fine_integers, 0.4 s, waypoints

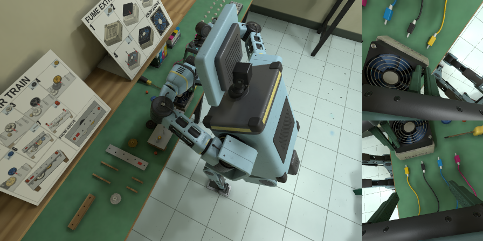R 451 -264 904, 1 50 -86, 100 0 1, 110. L 394 -114 877, 0 0 -100, -96 -29 0, 8. Base. Camera 119 595 1892, 21 -43 -88, -90 -43 0
45110,-26406,90426,-19269,-19291,-5296,11000,39379,-11427,87704,25185,-18727,32,800,0,0,0

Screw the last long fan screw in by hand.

45077,-26389,90436,-19267,-19290,-5294,11000,39374,-11428,87702,15177,-27530,46,569,6,-41,-3
